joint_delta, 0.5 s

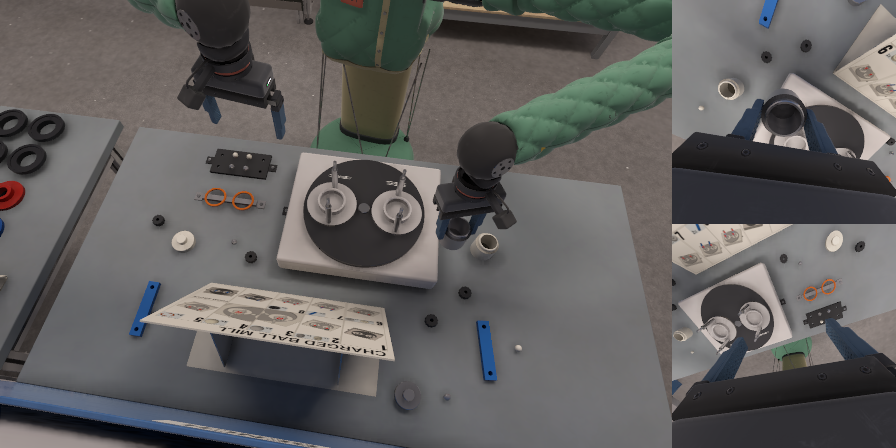R joints 116 34 -93 100 -68 97 -114, 736 -77 386, 0 0 -100, 0 -100 0, 110. L joints 123 56 -119 112 95 -80 78, 743 334 218, 16 8 -98, 44 -90 0, 55. Torso joints 574. Base. Camera 1129 196 903, -43 -12 -89, -28 96 0

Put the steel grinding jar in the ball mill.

R499500499500499499500500 L524472535592534494519490 T501 B500500500
